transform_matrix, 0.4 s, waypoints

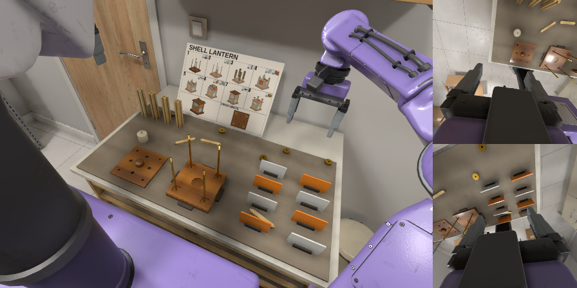R 538 -198 269, -13 -2 -99, -14 -99 3, 94. L 438 415 365, 0 0 -100, 0 -100 0, 94. Base. Camera 39 -136 626, 65 26 -71, 40 -92 3
right matrix: 0.982 -0.140 -0.130 0.538 -0.143 -0.990 -0.015 -0.198 -0.127 0.033 -0.991 0.269; gripper: 0.094
left matrix: 1.000 0.000 -0.001 0.438 0.000 -1.000 -0.001 0.415 -0.001 0.001 -1.000 0.365; gripper: 0.094
base: 0.000 0.000 0.000

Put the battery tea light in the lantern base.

right matrix: 1.000 0.002 -0.003 0.514 0.002 -1.000 -0.001 -0.217 -0.003 0.001 -1.000 0.217
left matrix: 1.000 0.000 0.000 0.437 0.000 -1.000 0.000 0.416 0.000 0.000 -1.000 0.365
